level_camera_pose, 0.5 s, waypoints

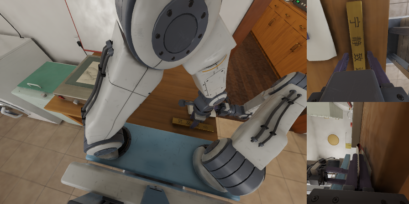R 291 537 310, -99 0 16, 0 100 0, 2. L 204 511 199, 5 100 -1, -22 0 -98, 46. Camera 1335, 0 84 53, 100 0 0
R573634327401500516500600500002 L551628300505600499478500402046

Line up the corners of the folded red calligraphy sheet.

R572631326401499516502598518000 L538625315535593492479500402046
